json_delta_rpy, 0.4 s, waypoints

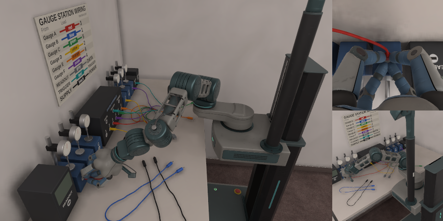R 644 400 923, 74 1 -67, 47 71 52, 8, tips 0 -17 156, 17 0 156, 0 10 153, -9 0 153. Base. Camera 288 956 1566, 11 -85 -52, -99 -12 0

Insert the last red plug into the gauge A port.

{"arm": {"position": {"x": 7.4, "y": -1.4, "z": 0.1}, "rotation": {"roll": 0.0, "pitch": -0.7, "yaw": 0.0}, "grip": 0.00, "thumb": {"thumb_x": 0.0, "thumb_y": 13.7, "thumb_z": -7.8}, "index": {"index_x": -22.3, "index_y": 0.0, "index_z": -13.4}, "middle": {"middle_x": 0.0, "middle_y": -14.3, "middle_z": -9.4}, "ring": {"ring_x": 14.3, "ring_y": 0.0, "ring_z": -9.4}}, "base": {"forward": 0.1, "left": 0.0, "turn_left": 0.0}}
